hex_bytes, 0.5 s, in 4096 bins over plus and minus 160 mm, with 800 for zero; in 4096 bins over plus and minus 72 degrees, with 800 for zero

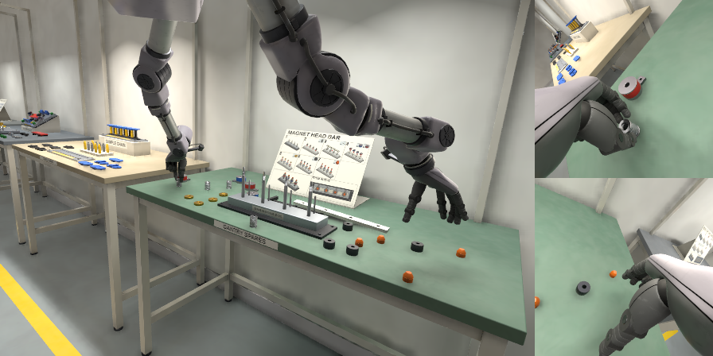R 410 252 733, 0 100 0, 97 0 23, 96, tips 15 -12 123, 26 105 124, 5 106 125, -16 106 122, -40 102 103. L -370 337 1347, 0 100 0, 50 0 -87, 25, tips 15 -27 124, 22 -67 126, 5 -66 126, -11 -40 66, -27 -37 60. Base. Camera 1235, 1 23 97, 100 -5 0

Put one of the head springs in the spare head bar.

8008008008008008000008008008008008008008008008008008008008008008008007FD820800800800FEE81E6AC7857F88AD7C68008AE7AE8007FF7CD7FF8097D3800800800
